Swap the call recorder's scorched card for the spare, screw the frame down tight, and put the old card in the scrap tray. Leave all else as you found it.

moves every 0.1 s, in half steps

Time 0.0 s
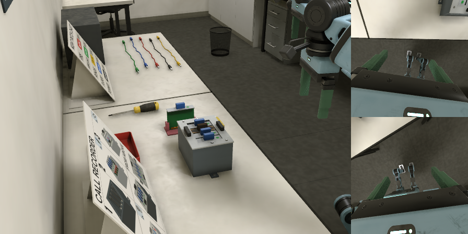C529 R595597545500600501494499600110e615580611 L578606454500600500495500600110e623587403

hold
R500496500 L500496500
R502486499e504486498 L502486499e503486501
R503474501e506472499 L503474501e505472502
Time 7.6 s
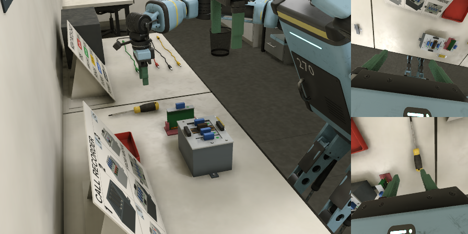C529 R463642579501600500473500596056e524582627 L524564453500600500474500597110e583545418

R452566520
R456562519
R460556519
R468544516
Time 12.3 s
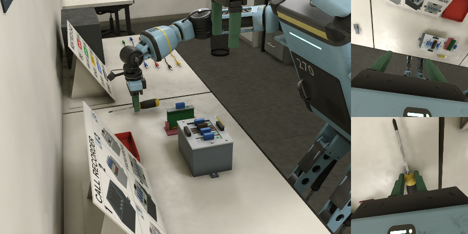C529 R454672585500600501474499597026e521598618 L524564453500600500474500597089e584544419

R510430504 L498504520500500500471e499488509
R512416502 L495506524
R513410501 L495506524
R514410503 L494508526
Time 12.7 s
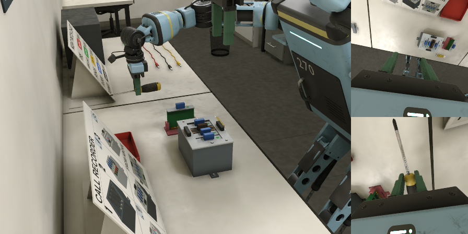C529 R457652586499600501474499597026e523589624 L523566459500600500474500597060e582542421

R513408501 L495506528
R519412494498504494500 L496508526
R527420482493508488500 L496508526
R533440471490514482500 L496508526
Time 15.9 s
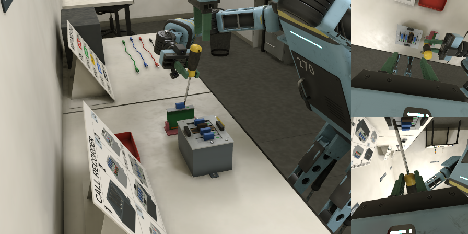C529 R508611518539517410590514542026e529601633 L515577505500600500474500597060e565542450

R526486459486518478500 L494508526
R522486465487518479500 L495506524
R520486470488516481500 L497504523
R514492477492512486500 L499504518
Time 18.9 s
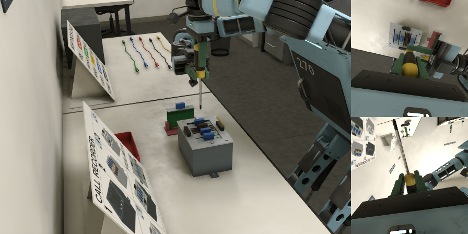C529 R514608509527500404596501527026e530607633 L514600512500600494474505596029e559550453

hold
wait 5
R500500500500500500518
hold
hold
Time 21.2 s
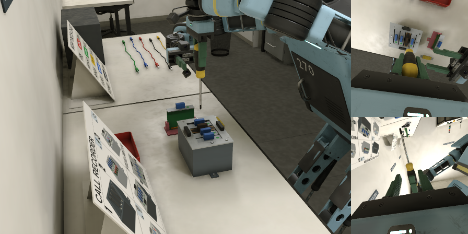C529 R509607529527500404596501527044e538605645 L514600512500600494474505596029e559551453

hold
hold
hold
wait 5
R500504504502498504480
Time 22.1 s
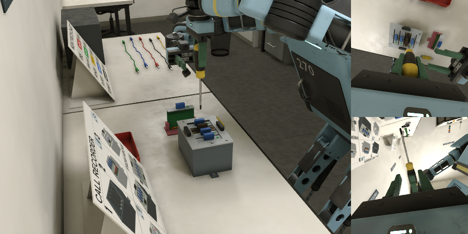C529 R509607529527500404596501527044e538605645 L514600512500600494474505596029e559551453

R499506509505494507500 L499502503
R502508514507490512500 L500504504
R501510517510486518500 L498506505
R500512520512484519500 L498504505503500501500
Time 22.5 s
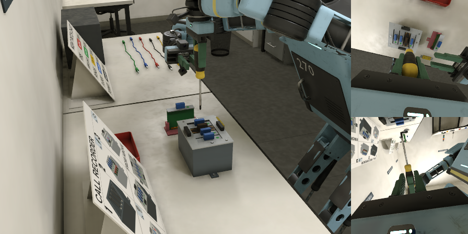C529 R509609531532506405594507532024e537603645 L514601513500600494474505596029e559551454

R500510522513482521500 L497504503e501496502
R501512523512482523500 L499504503
R501512523512482523500 L499506503
R499512522513482521500 L500508504
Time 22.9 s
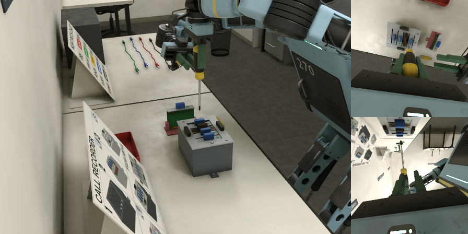C529 R509611537543523413586519547024e536599644 L513602514500600496474504596029e559551454

R499514522513482521500 L498506505
R499514522514482522500 L498504505
R499514522514480522500 L498506505
R497512523512480523500 L498506505502500499500
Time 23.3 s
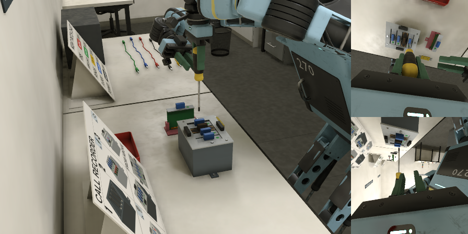C529 R508614541549537421576526559024e534596642 L513604515500600496474504596029e558552455

R497512523512482523500 L498506505
R497512523514482522500 L500504504
R497512523513482521500 L500506504501500502500
R495512524513482521500e495480493 L500506504
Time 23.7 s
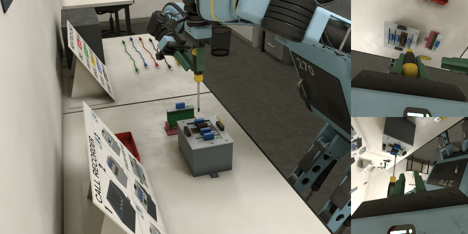C529 R508617547552555434560532573024e532594640 L512605516500600497474503596029e558552456

R495512524514482522500 L500506504
R495512524512482523500 L498504505
R496514526512482523500 L498506505502500499500
R496512526514482522500 L500504504
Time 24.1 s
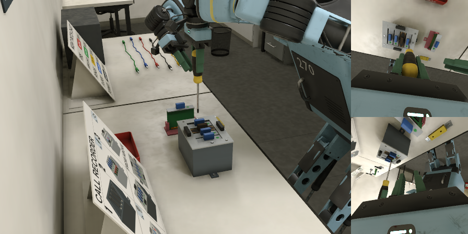C529 R507620553549569447543534584024e531590639 L512607517500600497474503596029e557553456

R497512523514482522500 L499504503
R497512523514482522500 L499504503
R493510525513482521500 L498506505
R491510525511482521500 L498506505
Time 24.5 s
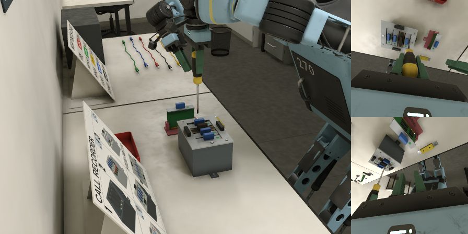C529 R506622558543582461526530592024e531587639 L512608518500600498474502596029e557554457

R491512525512482523500 L498506505
R493510525514482522500 L498506505503500501500
R493510525514482522500 L498506505
R493510525514482522500 L499506503
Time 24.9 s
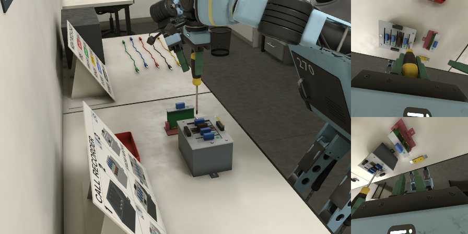C529 R504625563532591475508524597024e531586639 L511609519499600499474501596029e557555457

R493510525511482521500 L499506503
R493510525511482521500e506486508 L500506504
R491510525514482522500 L498506505
R490508524514482522500 L498504505502500499500
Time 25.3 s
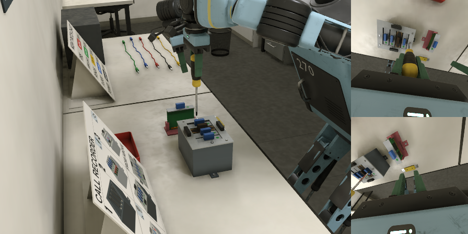C529 R503627568521597486493516598024e533583641 L511611520500600499474501596029e556556458

R492506521511482521500 L500504504
R492508521510484519500 L500506504
R493508520510486518500 L499504503
R494504518508488514500 L499504503
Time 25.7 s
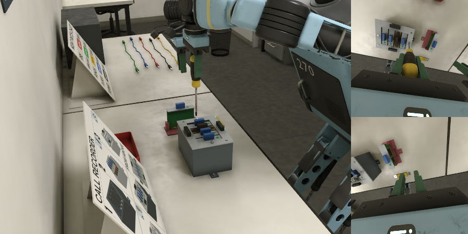C529 R501628573506600496479505598024e534583643 L511612521500600500474500596029e556557458

R496502510507492510500
R498502505
hold
R500500500500500500500
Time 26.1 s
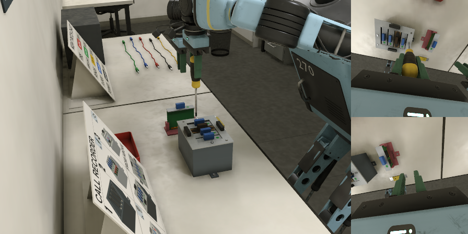C529 R500629575500600500474500596024e535583644 L511612521500600500474500596029e556557458

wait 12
L501498502
hold
hold
L500498500
hold
hold
hold
hold
hold
hold
hold
hold
hold
L500502500
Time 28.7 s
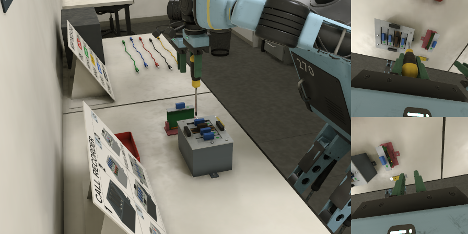C529 R500629575500600500474500596024e535583644 L511612522500600500474500596029e556557459

hold
L500504500
L500504500
L500504500
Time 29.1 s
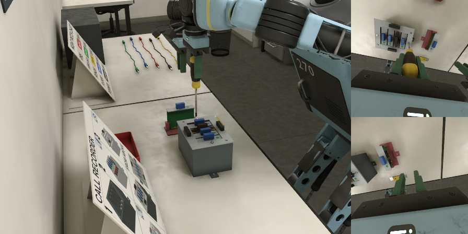C529 R500629575500600500474500596024e535583644 L511613522500600500474500596029e555557458

hold
L500502500
L500504500
L500504500
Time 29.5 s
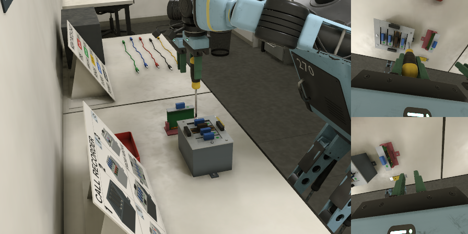C529 R500629575500600500474500596024e535583644 L511613522500600500474500596029e555557458

L500504500
L500504500
L500504500
hold
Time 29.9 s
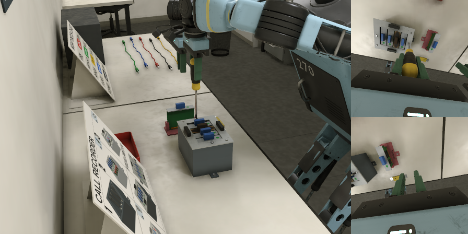C529 R500629575500600500474500596024e535583644 L511614521500600500474500596029e555558458

L500504500
hold
L498502501
hold
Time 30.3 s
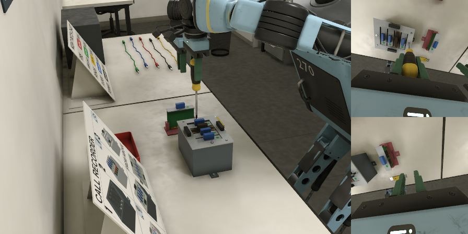C529 R500629575500600500474500596024e535583644 L511615521500600499474501596029e555558458

L498502501
hold
L500500500500500500500
hold
hold
hold
hold
hold
L500502500
hold
L500504500
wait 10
L498504501
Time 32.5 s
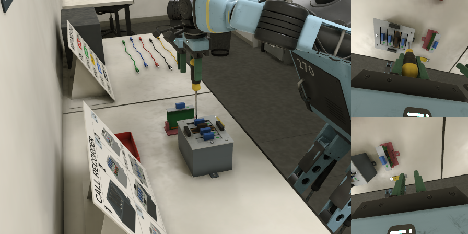C529 R500629575500600500474500596024e535583644 L511615521500600499474501596029e555558458

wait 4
L500502500
hold
L500504500
L499504498
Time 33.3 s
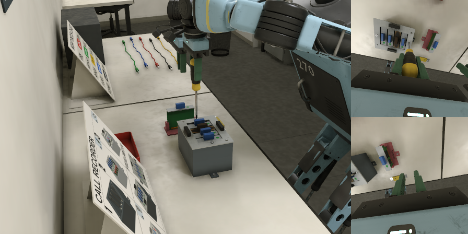C529 R500629575500600500474500596024e535583644 L511615521501600499474501596029e555558459

hold
hold
L500504500
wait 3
L498502501
L499504503
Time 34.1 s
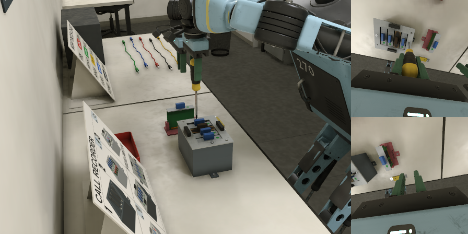C529 R500629575500600500474500596024e535583644 L511615521501600499474501596029e555558459

hold
hold
hold
L500502500
hold
L500504500
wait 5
L500498500
hold
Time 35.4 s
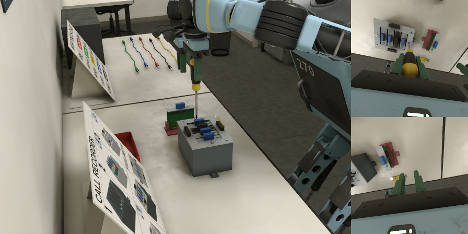C529 R500629575500600500474500596024e535583644 L511614521500600499474501596029e555558459

L501496497503500501500
L505494496503500503500
L501494497503500501500
hold
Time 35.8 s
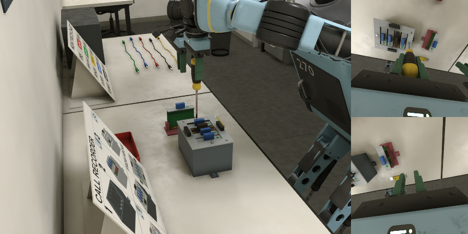C529 R500629575500600500474500596024e535583644 L511614521499600501474499596029e556558457

hold
L500500500
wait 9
L499500498
hold
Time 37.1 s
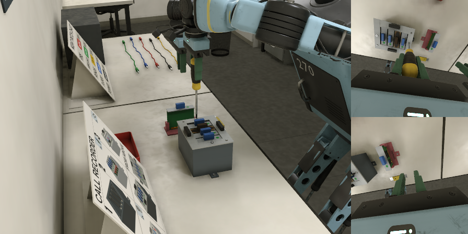C529 R500629575500600500474500596024e535583644 L511614521500600501474499596029e555558457

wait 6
L500502500
L500506500
L500506500
L500506500
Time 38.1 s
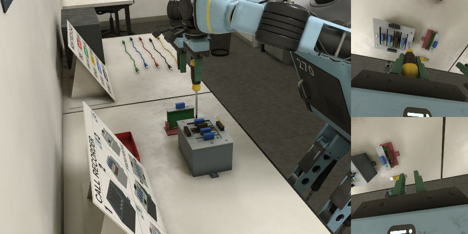C529 R500629575500600500474500596024e535583644 L511614521500600501474499596029e555558457

hold
hold
hold
L500500500
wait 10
L500502500
L500504500
hold
L500504500500496500500
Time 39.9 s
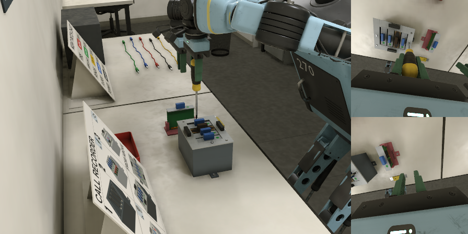C529 R500629575500600500474500596024e535583644 L511615521500600501473499596029e555558457

L500504500500490500500
L500504500500486500500
L500504500500484500500
L500504500500486500500
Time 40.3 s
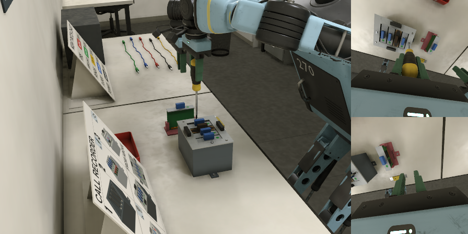C529 R500629575500600500474500596024e535583644 L511615521500600501463499593029e555558457

L500504500500490500500
L500504500500494500500
L500504500500494500500
L500504500500494500500
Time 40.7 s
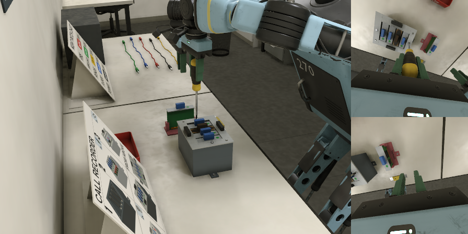C529 R500629575500600500474500596024e535583644 L511615521499600501459499591029e556558457

L500504500500494500500
L500506500500496500500
L500504500500496500500
L500504500500494500500
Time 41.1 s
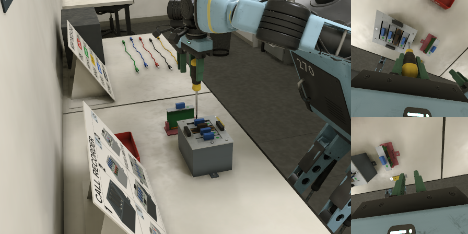C529 R500629575500600500474500596024e535583644 L511615521499600501455499589029e556558457

L500504500500494500500
L500506500500494500500
L500504500500494500500
L500504500500494500500
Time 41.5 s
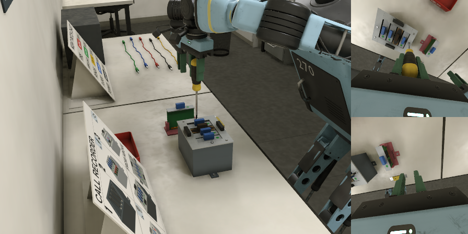C529 R500629575500600500474500596024e535583644 L511615521499600501451499587029e556557457

L498504501499490498500
L498504501499484498500
L500504500500484500500
L500504500500484500500
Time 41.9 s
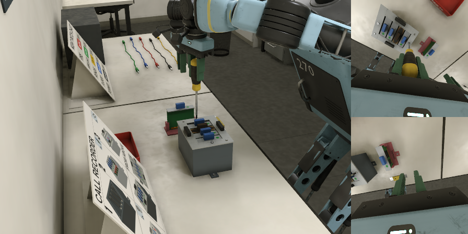C529 R500629575500600500474500596024e535583644 L511615521499600501442499582029e556557457

L500504500500484500500
L500504500500484500500
L500504500500484500500
L500504500500484500500
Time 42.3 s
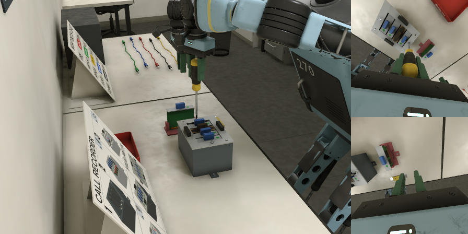C529 R500629575500600500474500596024e535583644 L511615521499600501433499574029e556556457

L500504500500484500500
L500504500500484500500
L500504500500484500500
L500506500500484500500
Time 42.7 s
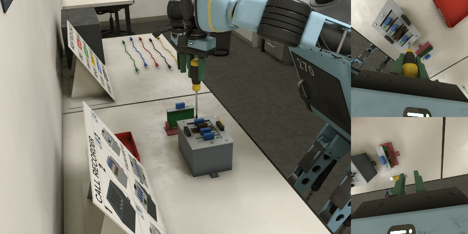C529 R500629575500600500474500596024e535583644 L511614521499600501424499565029e556556457

L500504500500484500500
L500504500500484500500
L500506500500484500500
L500506500500484500500
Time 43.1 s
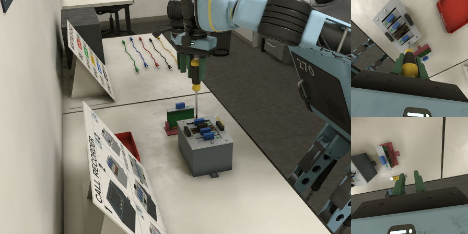C529 R500629575500600500474500596024e535583644 L511614521499600501417499555029e556555457

L500504500500484500500
L500504500500484500500
L500504500500484500500
L499504498500484500500
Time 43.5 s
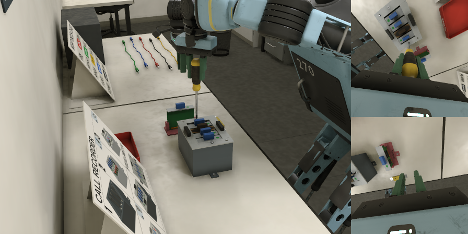C529 R500629575500600500474500596024e535583644 L511614521499600501411499545029e557555457

L499504498500484500500
L497504499499484498500
L499504503497482499500
L501504502498482501500
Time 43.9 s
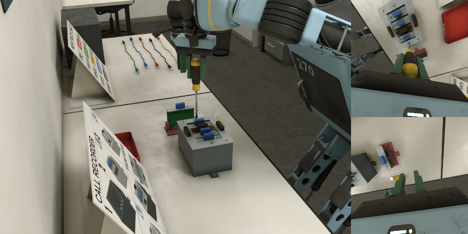C529 R500629575500600500474500596024e535583644 L511614521499600500406499533029e557554458

L499504498500484500500
L499504498500484500500
L499504498500484500500
L499506498500484500500
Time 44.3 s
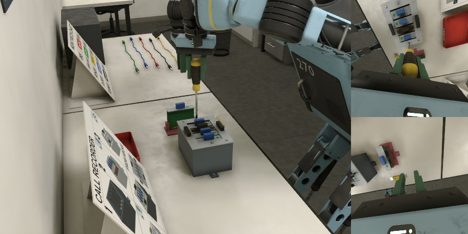C529 R500629575500600500474500596024e535583644 L510614521499600501402499522029e557554458

L501504502498484501500
L501504502498484501500
L499504498500484500500
L499504498500484500500
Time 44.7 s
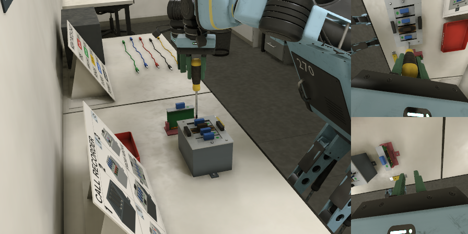C529 R500629575500600500474500596024e535583644 L511614521499600500401499511029e557553458

L499506498500484500500
L499504498500484500500
L501504497500484500500
L503504501498484501500
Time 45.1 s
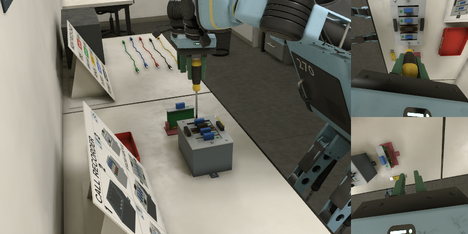C529 R500629575500600500474500596024e535583644 L511614520499600501400499497029e558552458

L499504503497484499500
L497504499499484498500
L501504497500484500500
L501504497500484500500
